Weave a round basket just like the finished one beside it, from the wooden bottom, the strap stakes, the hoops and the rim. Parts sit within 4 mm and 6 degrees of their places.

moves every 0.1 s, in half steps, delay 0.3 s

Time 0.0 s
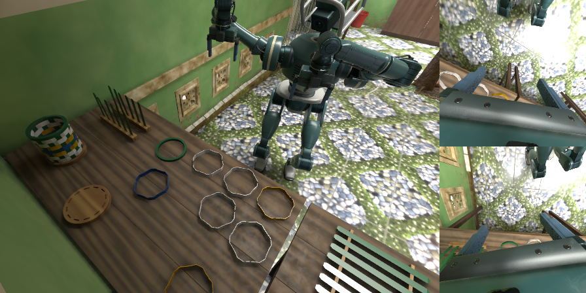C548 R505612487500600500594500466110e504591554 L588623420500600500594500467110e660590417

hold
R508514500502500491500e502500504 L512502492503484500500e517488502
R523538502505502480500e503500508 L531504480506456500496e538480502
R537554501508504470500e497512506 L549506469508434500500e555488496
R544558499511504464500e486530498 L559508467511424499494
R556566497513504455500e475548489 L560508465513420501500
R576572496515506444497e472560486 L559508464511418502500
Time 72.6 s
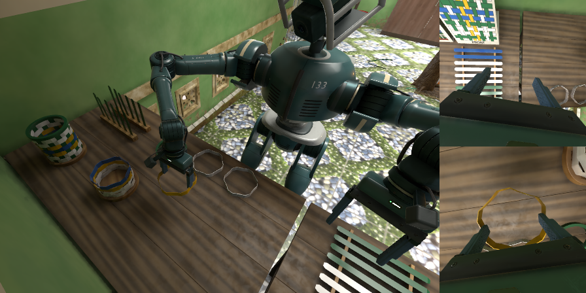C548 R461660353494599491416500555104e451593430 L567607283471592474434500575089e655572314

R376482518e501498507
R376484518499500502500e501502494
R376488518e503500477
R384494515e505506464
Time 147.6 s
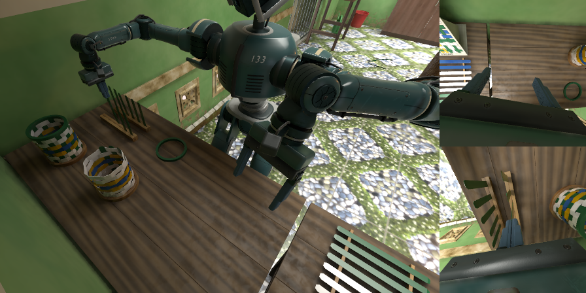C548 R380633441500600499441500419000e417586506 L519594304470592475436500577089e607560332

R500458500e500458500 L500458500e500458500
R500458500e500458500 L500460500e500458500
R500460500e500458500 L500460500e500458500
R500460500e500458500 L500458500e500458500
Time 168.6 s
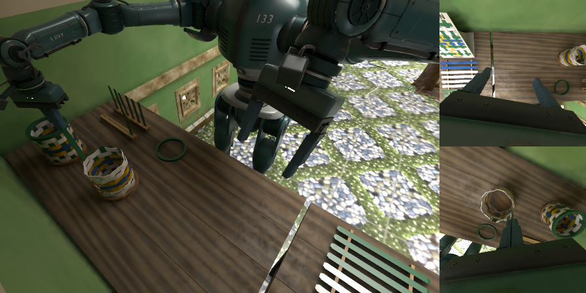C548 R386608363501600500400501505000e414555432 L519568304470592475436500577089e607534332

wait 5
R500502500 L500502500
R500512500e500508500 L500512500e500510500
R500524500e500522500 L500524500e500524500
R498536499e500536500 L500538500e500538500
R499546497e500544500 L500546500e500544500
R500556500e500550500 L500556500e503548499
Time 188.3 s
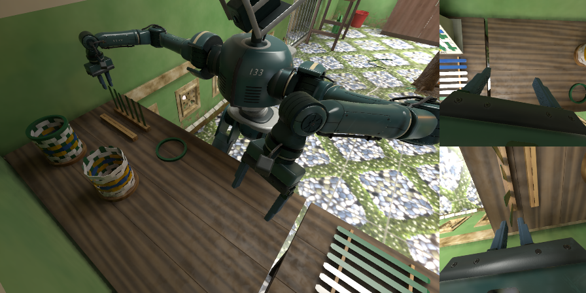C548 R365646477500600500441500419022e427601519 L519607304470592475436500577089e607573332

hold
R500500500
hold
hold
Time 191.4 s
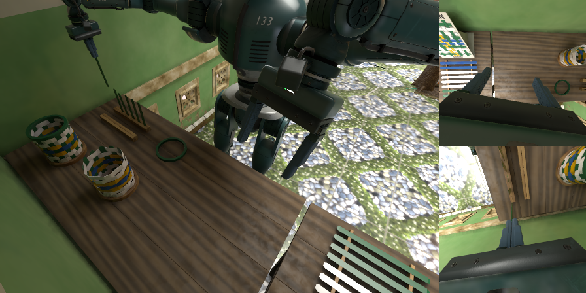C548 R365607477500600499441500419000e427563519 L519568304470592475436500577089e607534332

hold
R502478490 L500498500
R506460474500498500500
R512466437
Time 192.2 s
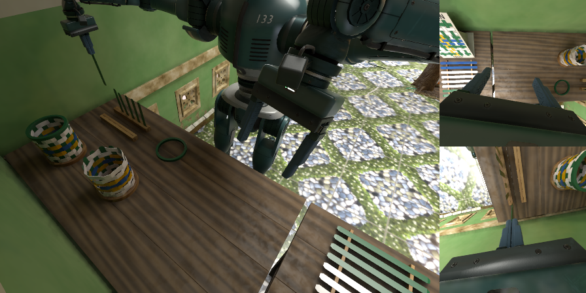C548 R367601468500600499441499419000e425561516 L519568304470592475436500577089e607534332

R526498380
R526500380500498500500e465480424
R526500380
R526498380
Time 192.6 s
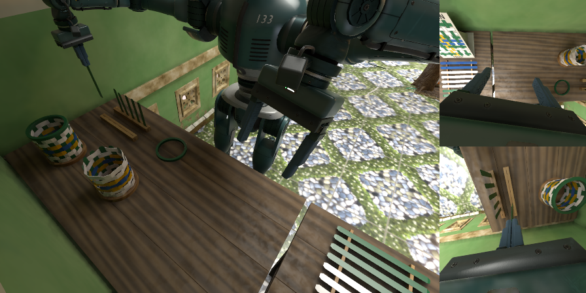C548 R373601442500600500442500418000e416558504 L519568304470592475436500577089e607534332

R525500381498498499500
R525500381
R525500381
R526498380500498500500
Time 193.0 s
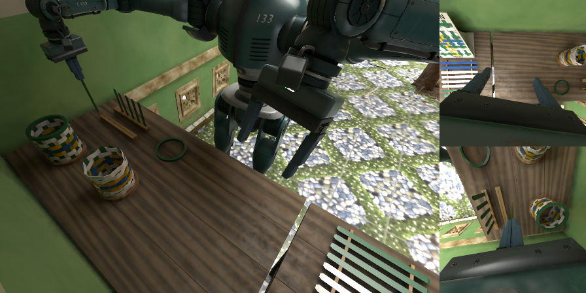C548 R378601416500600500443500418000e409555487 L519568304470592475436500577089e607534332

R526498380e504486389
R526498380
R524498379499498502500
R522500378
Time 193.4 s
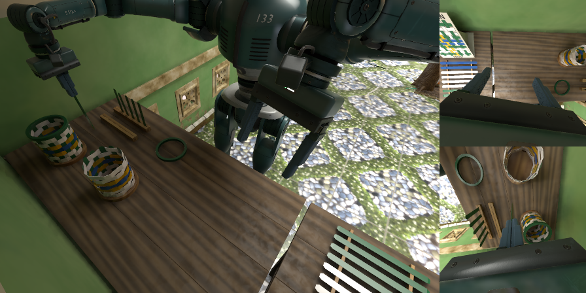C548 R384601391501600500444501417000e406553465 L519568304470592475436500577089e607534332

R522502380497498501500
R521504390
R519510409
R511518443
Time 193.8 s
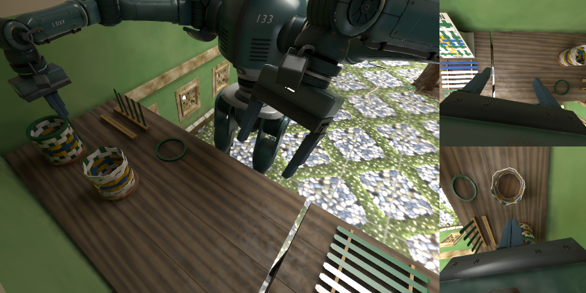C548 R389601365501600500445501417000e411551439 L519568304470592475436500577089e607534332

R505526471
R497520492
hold
R500500500
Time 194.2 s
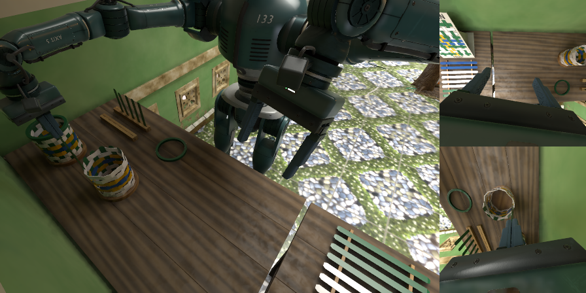C548 R393604348501600499445500416000e423553418 L519568303470592475436500577089e607534332

hold
hold
R499502502
R502504501
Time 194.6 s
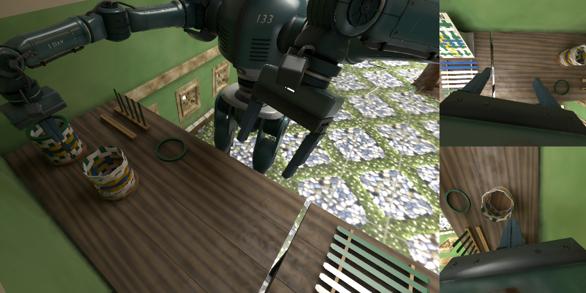C548 R393606348500600499445500416000e424554416 L519568304470592475436500577089e607534332

hold
hold
hold
R499502502
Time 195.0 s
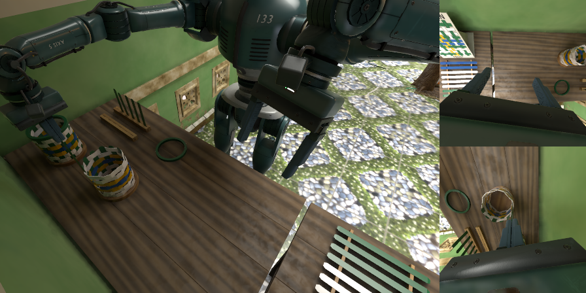C548 R393606348500600499445499416000e424554417 L519568304470592475436500577089e607534332

R499504502503498499500
hold
R503502499500500500500
hold
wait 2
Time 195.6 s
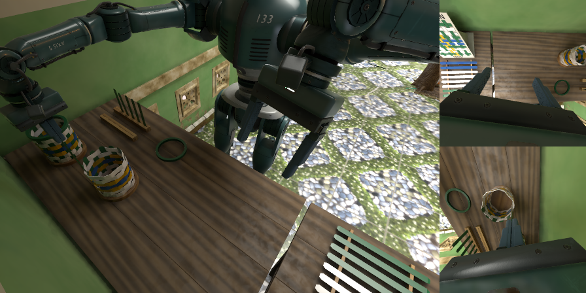C548 R393607348501600500446501416000e424555416 L519568304470592475436500577089e607534332

hold
R500502500
R500504500
hold
hold
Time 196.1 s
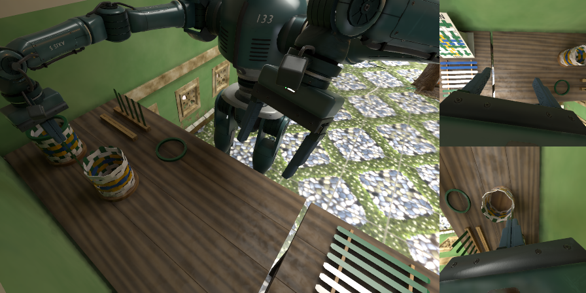C548 R393607348501600500446500416000e424555416 L519568303470592475436500577089e607534332

hold
hold
R499502497
hold
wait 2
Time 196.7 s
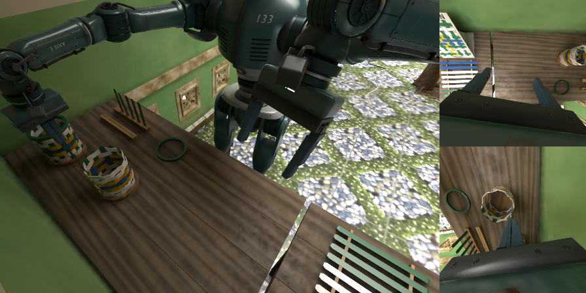C548 R393607348501600500446500416000e424555416 L519568304470592475436500577089e607534332

R501500503
R501502503
hold
hold
hold
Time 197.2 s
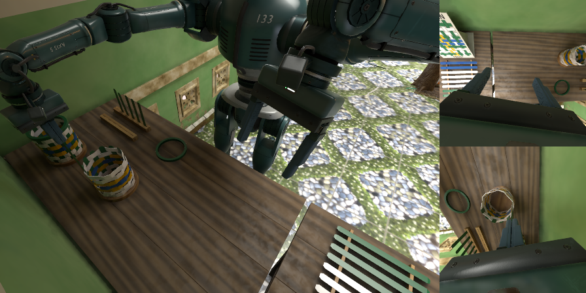C548 R393608348501600500446500416000e424555416 L519568304470592475436500577089e607534332

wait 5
R501498498
hold
R500498500
hold
hold
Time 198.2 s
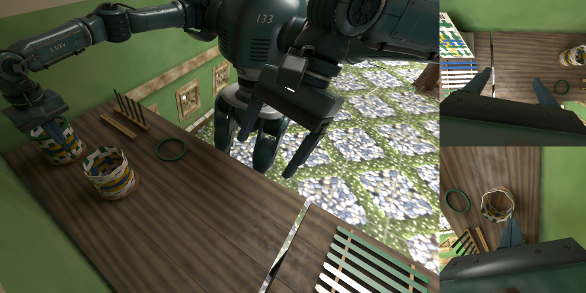C548 R393608348501600500446500416000e424555416 L519568304470592475436500577089e607534332

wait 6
R500502500 L500502500
R500510500e504508497 L500510500e500510500
R500524500e504522497 L500524500e500524500
R501536498e501538498 L500536500e500538500
R501546498e500546500 L500546500e501544498
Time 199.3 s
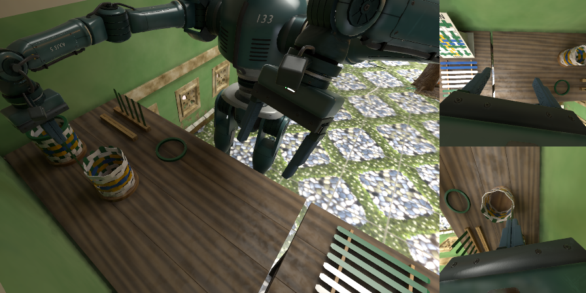C548 R393608348501600500446500416000e424555416 L519568304470592475436500577089e607534332

R500554500e500548500 L500554500e503546499
R499552502e500546500 L500552500e503546499
R499546502e500544500 L500546500e500544500
R500544500e500544500 L500544500e500544500
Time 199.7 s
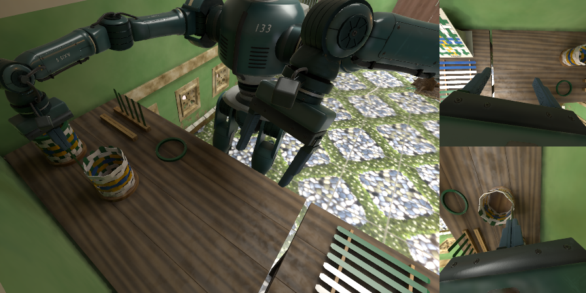C548 R393615348501600500446500416000e424562416 L519576304470592475436500577089e608541332

R501542498e501544498 L500542500e500544500
R501542498e501544498 L500542500e500544500
R500544500e501544498 L500544500e500544500
R499546502e500546500 L500546500e500546500
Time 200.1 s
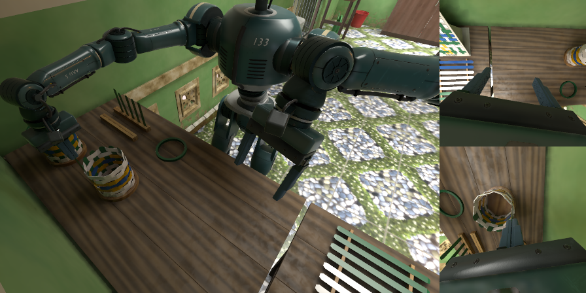C548 R393626348501600500446500416000e424572416 L519587304470592475436500577089e608551332

R500544500e500544500 L500544500e500546500
R500544500e501544498 L500544500e500546500
R500542500e501544498 L500542500e500544500
R500538500e501544498 L500538500e498542499
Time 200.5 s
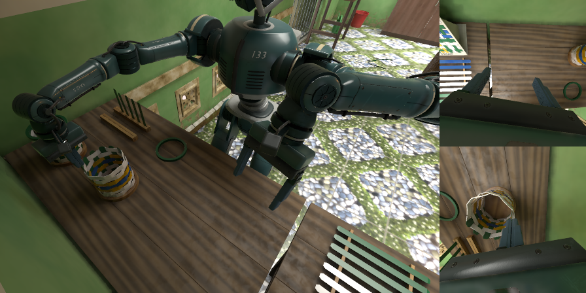C548 R393635348501600500446500416000e424581416 L519596304470592475436500577089e608560332

R500526500e501532498 L500524500e497532501
L500512500
hold
hold
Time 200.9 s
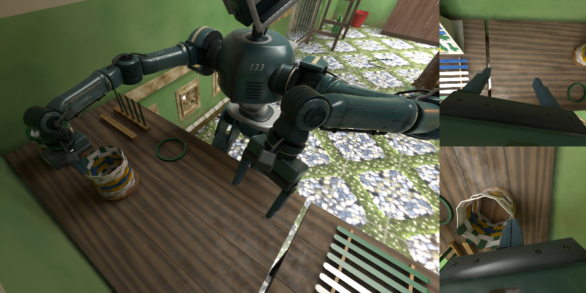C548 R393644348501600500446500416000e424591416 L519605304470592475436500577089e608570332

L500504500
R500504500
R500502500500500500515
hold
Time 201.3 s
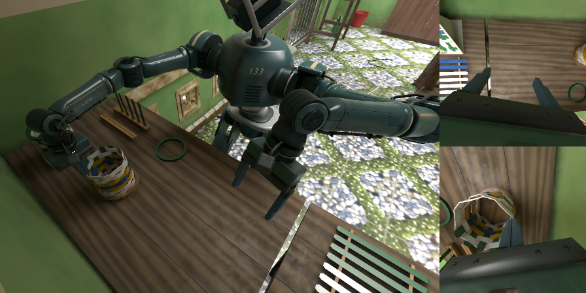C548 R393645348501600500446500416000e424593416 L519606304470592475436500577089e607572332

hold
hold
hold
hold
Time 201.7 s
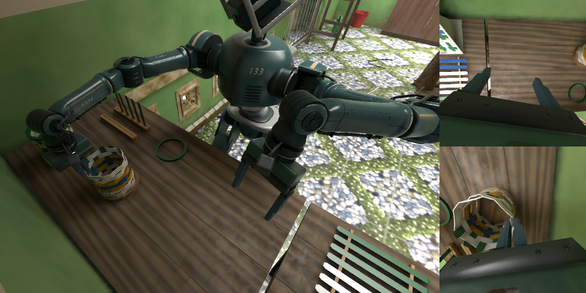C548 R393646348501600500446500416012e424593416 L519607303470592475436500577089e607572332

R498478508
R497458521
R490462553500502500504
R487486584
R483496607
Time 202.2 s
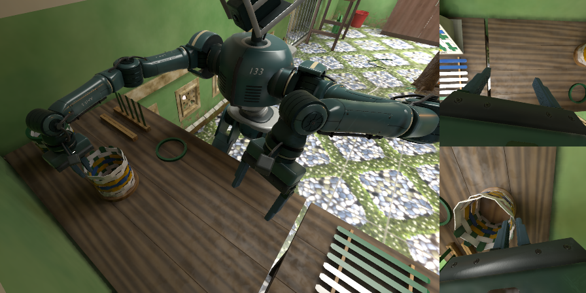C548 R393644348501600500446500416015e424592417 L519607303470592475436500577089e607572332

R483498616
R482496622501502498500
R481498624
R479500623501502498500
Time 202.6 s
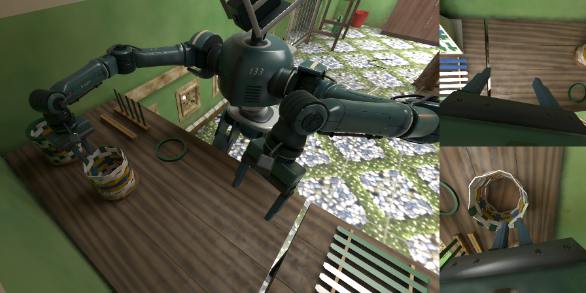C548 R390639364500600500445500416019e413589435 L519607303470592475436500577089e607572332

R479500625
R480498626500502500500
R482498627
R483500625
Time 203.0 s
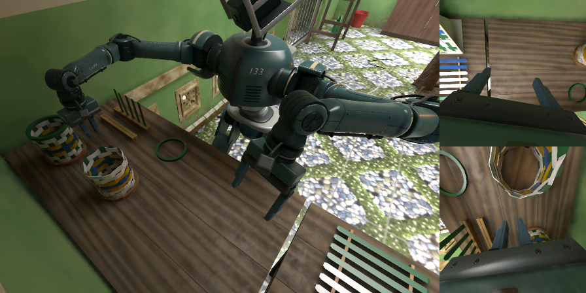C548 R386638389500600500444500417019e407590461 L519607303470592475436500577089e607572332

R481500624503502499504
R481500624
R483500620
R482500622500502500500
